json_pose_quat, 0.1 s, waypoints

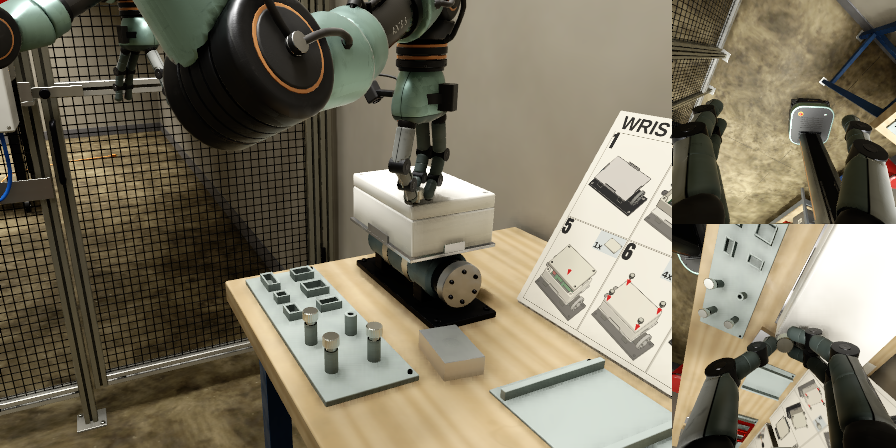R 445 -357 178, 0 0 -100, 100 -2 0, 9, tips 0 -15 145, 12 12 146, -12 11 146. L 547 297 242, 0 0 -100, 0 -100 0, 126, tips 0 75 145, 12 -74 147, -12 -74 147. Base. Camera -179 -666 384, 77 54 -34, 57 -82 -1
{"right": {"position": [0.445, -0.357, 0.178], "rotation": [0.000, -0.715, -0.699, 0.000], "gripper": 0.009, "thumb": [0.000, -0.015, 0.145], "index": [0.012, 0.012, 0.146], "middle": [-0.012, 0.011, 0.146]}, "left": {"position": [0.547, 0.297, 0.242], "rotation": [0.000, -1.000, 0.000, 0.000], "gripper": 0.126, "thumb": [0.000, 0.075, 0.145], "index": [0.012, -0.074, 0.147], "middle": [-0.012, -0.074, 0.147]}, "base": [0.000, 0.000, 0.000]}

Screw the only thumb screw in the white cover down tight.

{"right": {"position": [0.446, -0.356, 0.179], "rotation": [0.001, -0.938, -0.347, 0.001], "gripper": 0.000, "thumb": [0.000, 0.000, 0.139], "index": [0.012, 0.002, 0.142], "middle": [-0.012, 0.000, 0.142]}, "left": {"rotation": [0.000, -1.000, 0.000, -0.001]}, "base": [0.001, 0.001, 0.001]}
